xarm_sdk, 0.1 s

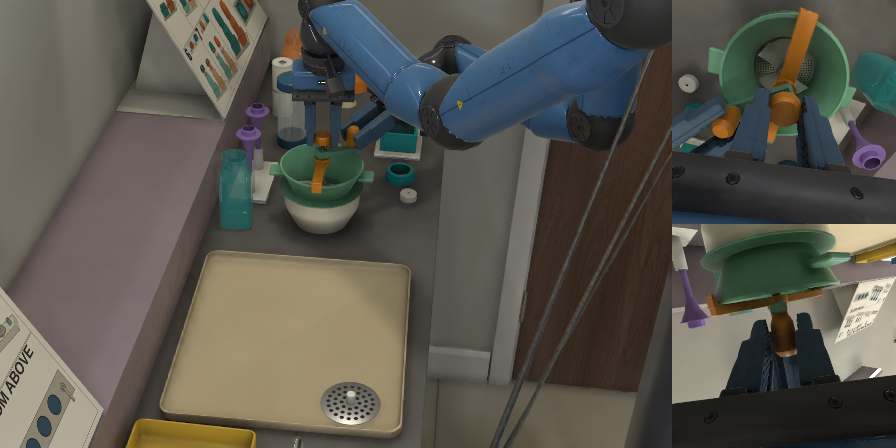R 421 -251 146, 63 70 -35, -74 67 0, 24. L 467 -210 163, 0 0 -100, 99 17 0, 27. Base. Camera 225 1248 1034, 12 -81 -58, -99 -16 3
right.set_servo_cartesian([421.1, -250.5, 146.3, 180.0, 69.8, -132.2])
right.set_gripper_position(218)
left.set_servo_cartesian([467.0, -209.7, 163.4, -179.8, 0.1, 99.8])
left.set_gripper_position(243)
base.move(0.0, 0.0, 0.0)

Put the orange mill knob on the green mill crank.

right.set_servo_cartesian([420.9, -250.5, 146.6, 180.1, 69.8, -132.0])
left.set_servo_cartesian([466.3, -210.3, 162.1, -179.8, 0.2, 99.8])
left.set_gripper_position(0)
